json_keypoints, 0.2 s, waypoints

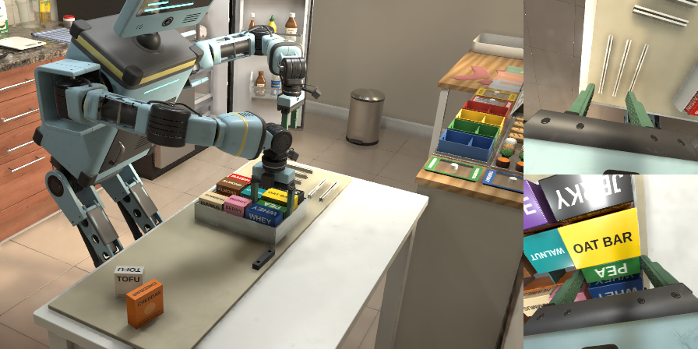R 573 -36 82, 1 0 -100, 100 0 1, 100. L 434 351 168, 0 0 -100, -1 -100 0, 56. Base. Camera 1202 -1352 876, -41 81 -43, 88 47 5
{"right": {"points": [571.6, -35.6, 202.4, 512.9, -35.7, 81.8, 632.7, -35.6, 83.0]}, "left": {"points": [433.9, 351.5, 288.0, 433.6, 313.3, 168.1, 434.2, 389.3, 167.9]}, "base": [0.0, 0.0, 0.000]}

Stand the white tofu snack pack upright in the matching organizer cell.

{"right": {"points": [570.9, -36.5, 235.4, 512.4, -36.6, 114.7, 632.2, -36.5, 116.1]}, "left": {"points": [433.6, 351.5, 287.8, 433.3, 313.2, 167.9, 434.0, 389.2, 167.8]}}
